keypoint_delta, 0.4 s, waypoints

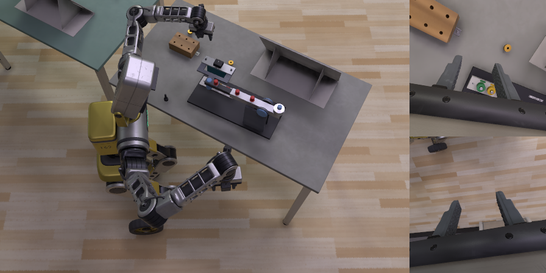R 52 1397 491, 0 100 0, 99 0 10, 59. L -18 1604 1333, 12 97 22, 96 -6 -28, 52. Base. Camera 1826, -1 90 44, 100 1 0

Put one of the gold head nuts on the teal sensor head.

R500500500 L457579647485508483480505457 B500500500
